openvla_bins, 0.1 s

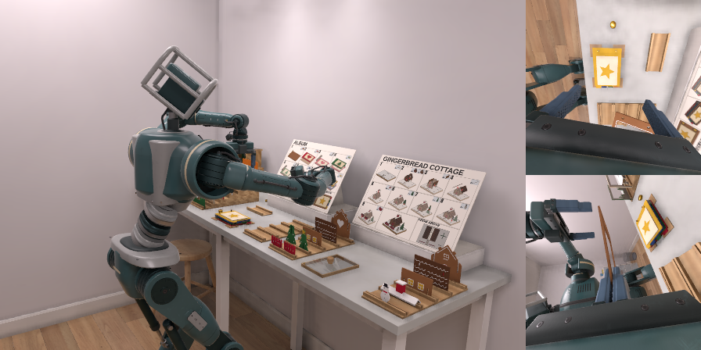R 52 36 1733, -96 15 26, 23 92 33, 2. L -100 -21 1844, -2 98 20, 92 -6 39, 110. Base. Camera 574, 3 -98 -20

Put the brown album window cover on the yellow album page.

119 129 133 122 127 139 0 128 128 128 128 128 128 255 128 128 128
